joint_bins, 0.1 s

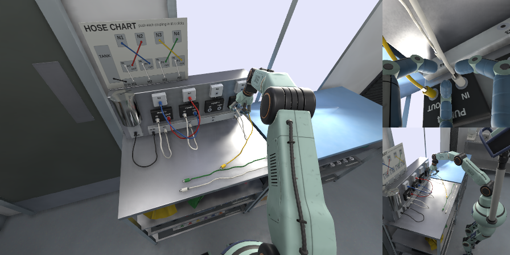R joints 25 50 53 11 58 -60, 658 -271 141, 26 1 -97, 83 51 23, 29, tips 0 -22 132, 19 11 132, -20 11 132. Torso joints 291. Base. Head -15 45. Camera 50 189 696, 68 -18 -71, -26 -97 0

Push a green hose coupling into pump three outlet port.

128 120 139 123 125 142 51 128 128 128 128 128 128 129 128 128 128 128 128 128 128 128
